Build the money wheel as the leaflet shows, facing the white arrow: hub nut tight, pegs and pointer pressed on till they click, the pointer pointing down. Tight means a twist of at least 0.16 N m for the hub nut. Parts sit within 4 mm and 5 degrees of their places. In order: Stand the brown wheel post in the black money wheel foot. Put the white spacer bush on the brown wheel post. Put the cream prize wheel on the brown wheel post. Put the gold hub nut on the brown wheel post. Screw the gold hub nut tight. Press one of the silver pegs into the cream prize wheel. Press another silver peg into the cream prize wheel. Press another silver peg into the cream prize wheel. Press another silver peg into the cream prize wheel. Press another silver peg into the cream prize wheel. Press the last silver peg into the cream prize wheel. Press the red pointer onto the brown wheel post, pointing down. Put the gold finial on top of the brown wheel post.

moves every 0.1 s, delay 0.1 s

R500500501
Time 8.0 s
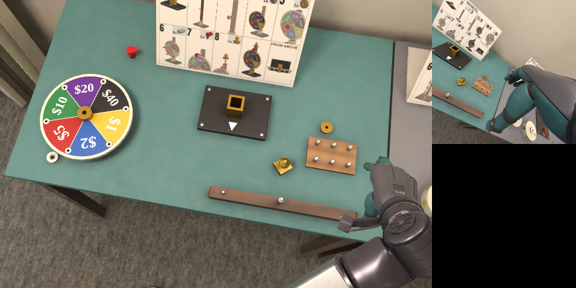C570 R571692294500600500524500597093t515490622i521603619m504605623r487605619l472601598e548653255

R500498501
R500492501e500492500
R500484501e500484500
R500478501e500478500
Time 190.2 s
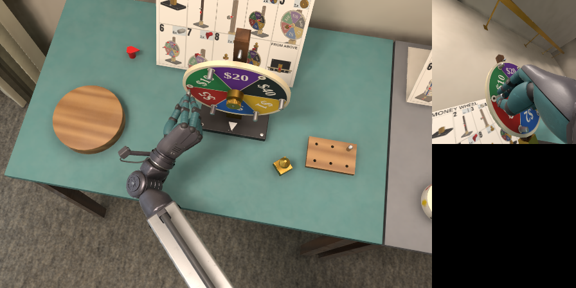C570 R481725357519502598569429488004t515537622i524556621m506557623r492529564l483531557e469738291

R501500506
R501500506
R501500504
R501500502
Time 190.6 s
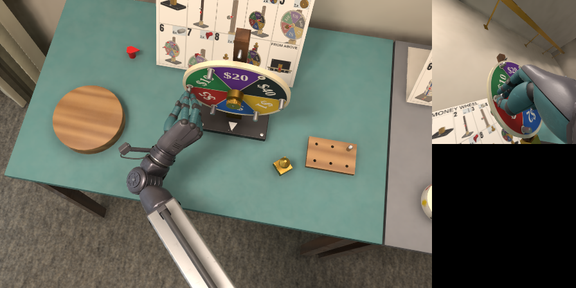C570 R481724360519502598569429488004t515537622i524556621m506556623r492529564l483531557e469738294

hold
hold
Rt501513495i499494498m500493497l501500501
Rt502516493i498492497m500491496
R502500502t502517493
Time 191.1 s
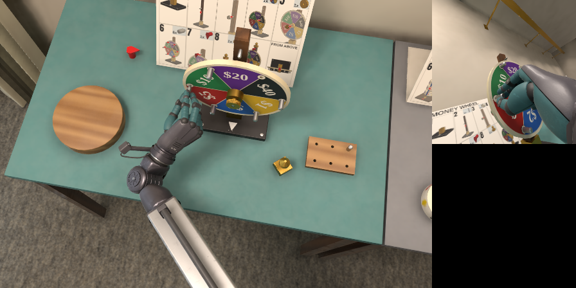C570 R481724360519502598569429488004t515538622i524556621m506556623r492529564l483531557e469738294

R502500504499501500500m499491496
R502500506499502501500l501500500
R502500508499502501500
R502500508
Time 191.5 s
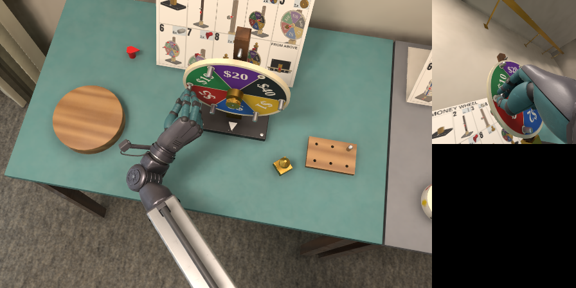C570 R482724361521503598570429488003t515538622i524555621m506556623r492529564l483531557e468737296

R503500508
R503500508
R502500508
R502500507
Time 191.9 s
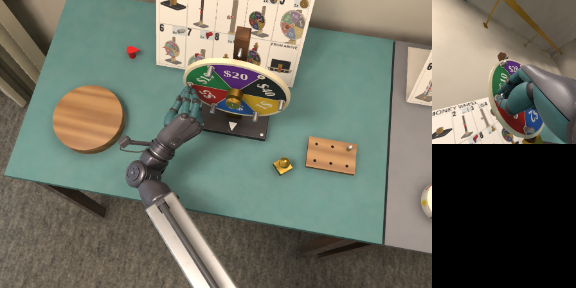C570 R482724363521504598570429487003t515538622i524555621m506556622r492529564l483531556e468737297

hold
hold
R501500501499502500500
R500500498498504501500
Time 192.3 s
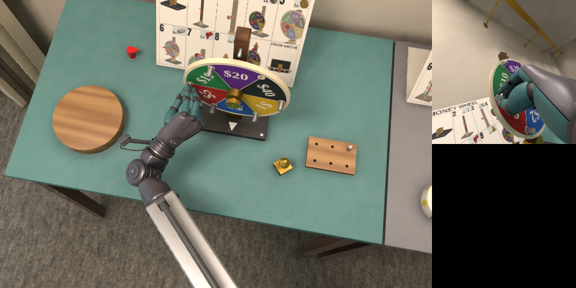C570 R482724363521504598569429487003t515538622i524555621m506556622r492529564l483531556e468737298

R500500499498503501500
R501500500499501500500t501512495i499494498m500493497
R501499500t500504499i500498500m500498499r500500499l500500501
R500499499t500499500i500501500m500500499r500500501l500500501
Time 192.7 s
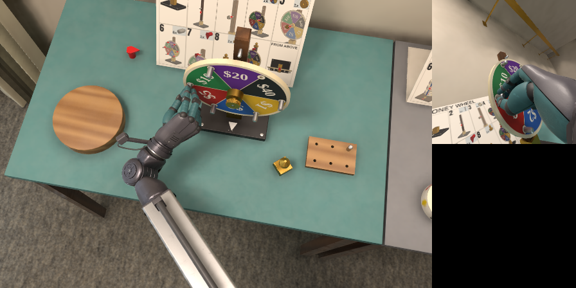C570 R482724363525506597569429486003t515538622i524555621m506556623r492529564l483531556e466736297

Rm500501500r499500500l501500500
Rt500499500i500503501r500500499l501500500
Rt500499500i500504501m500501500r500500499
Rt500497500i500504500m500503500
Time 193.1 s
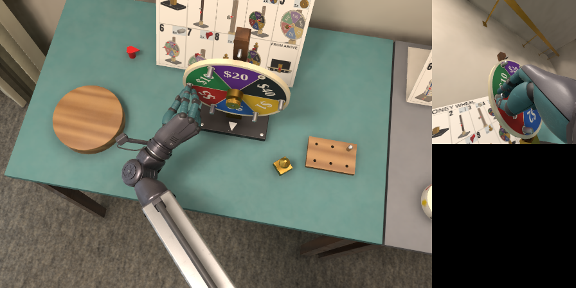C570 R482724362525506597569429486007t515536622i524558622m506558623r492528564l483531556e466736297

Rt500492500i501510501m500509500r500500503l500500504
Ri500510501m500510500r500499505l500500505
Ri500508500m500506500r499502508l500501509
Ri499502500m500501500r499501506l500500505
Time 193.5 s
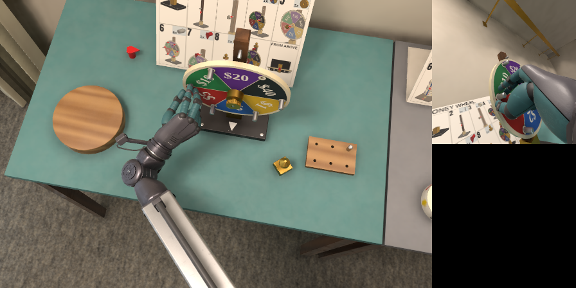C570 R481724362525506597569429486024t515529622i524569624m506567623r492528568l483531560e466736297

Ri499499499l500500503
Ri500498500r500501503l500500505
R500500496i500498500r500501503
R498499485r500501503
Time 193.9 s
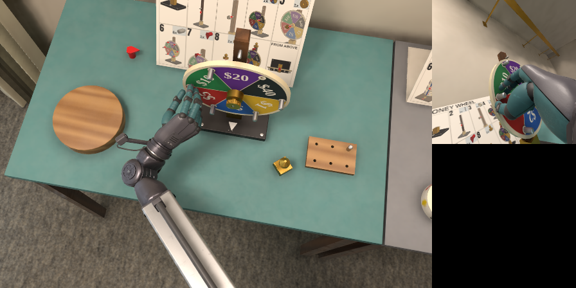C570 R481724362525506597569429486025t515528622i524568623m506567623r492530575l482531567e466736297

R501501475496501501500r500501502l500501502
R513505471490502503500l500501502
R524507472486502504500
R531508476483503504500
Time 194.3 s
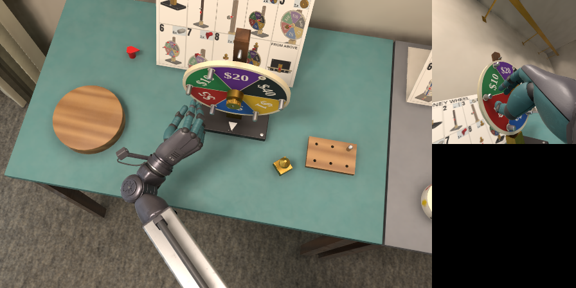C570 R485726351526516595571430492024t515528622i524567623m506567623r492531578l482532570e468734287

R535510481482503504500l500501501
R538512486483502504500
R541514491483502504500
R544515495482502504500
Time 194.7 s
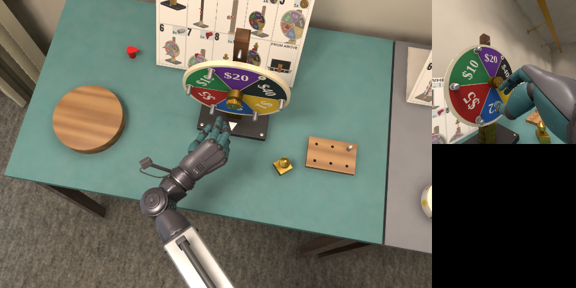C570 R500732343528541587575434508024t515528622i524567623m506567623r492531578l482532570e480726276

R545514498482501505500
R547512500482501505500
R549511501482501504500
R549510501483500504500
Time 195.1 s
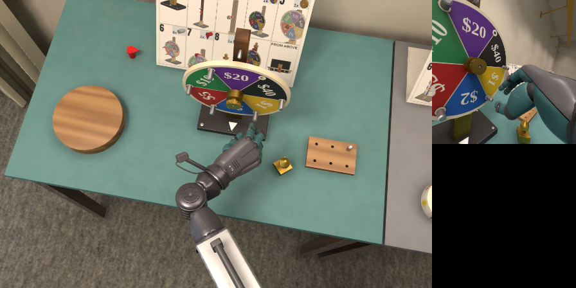C570 R521739342525565572579443524024t515528622i524567623m506567623r492531578l482532570e497719275

R549509501483500504500
R551510503483500504500
R552511503484500504500
R551510502485499505500
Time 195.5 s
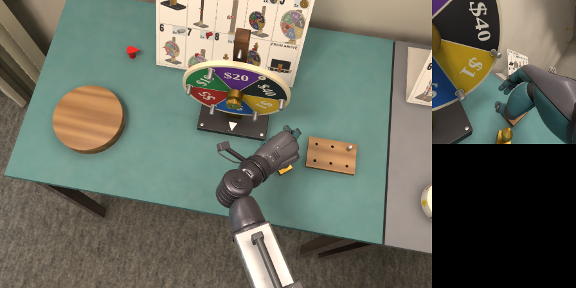C570 R542744342521583553582456537024t515528622i524567623m506567623r492531578l482532570e517712279

R551509501484499505500
R552508501484499504500
R552509502485499505500
R551513502485498505500
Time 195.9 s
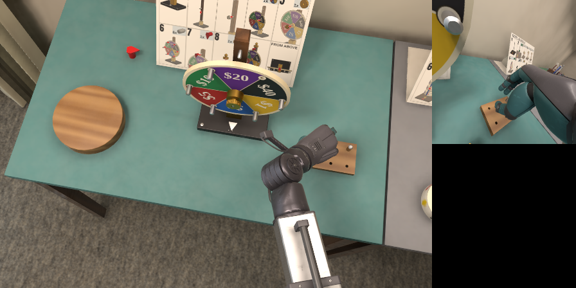C570 R565749342513594532583472547024t515528622i524567623m506567623r492531578l482532570e538707285

R548516502485498506500
R544519502485498506500
R538520503486497505500
R529517503489498504500
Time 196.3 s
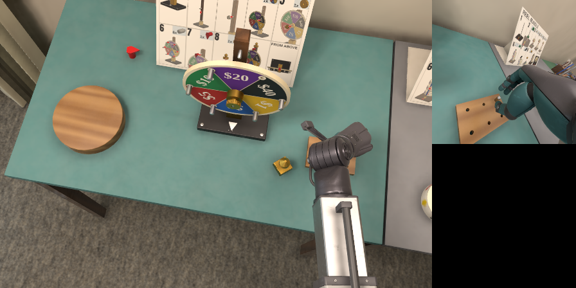C570 R585757342504599510583492555024t515528622i524567623m506567623r492531578l482532570e559706293

R519512502493499503500
R509506501
R502502500499500500500
hold
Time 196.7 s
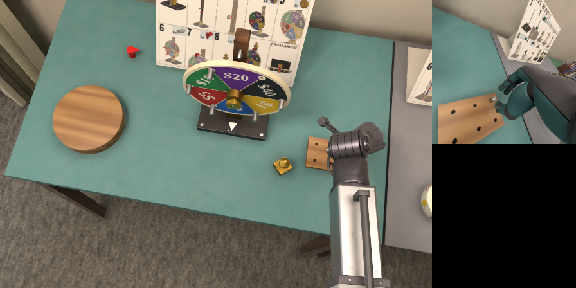C570 R592761342500600501582500557024t515528622i524567623m506567623r492531578l482532570e569708299

hold
hold
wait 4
R500511501t500502500i500495500m500497500
R500522502t500505500i500493499m500495500
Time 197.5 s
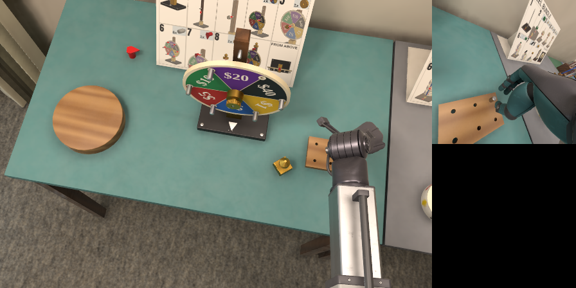C570 R591761342500600501583499556024t515528622i524567623m506567623r492531578l482532570e569708299

R501524503i500493499m500495500
R501520502500499501500t500504500m500495500
R501512501t500504500m500495500
R500503501500500500500t500504500i500498500m500495500
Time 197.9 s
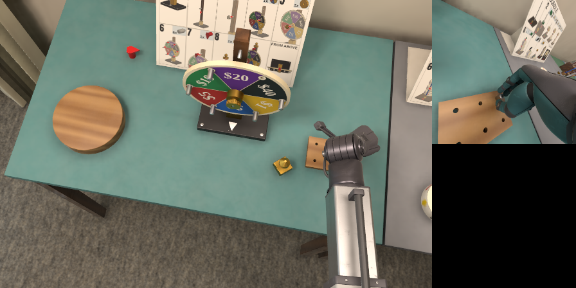C570 R592771343500600500582500557013t515533622i524560622m506561623r492531578l482532570e569716300

Rt500504500i500497499m500495500
R500500500t500504500i500496499m500499500
Rt500499500
Ri500502500
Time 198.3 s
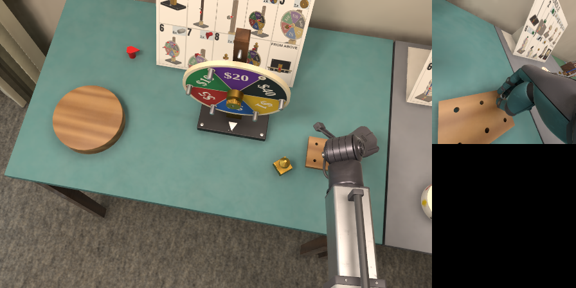C570 R592771343500600500582500557007t515536622i524557622m506558624r492531578l482532570e569717300

Rt500505498i499506501m500496498
Rt501511497i499503501m500494498r500499496l501499497
Rt501508497l502499496
Rt500504499i500501500r500499496
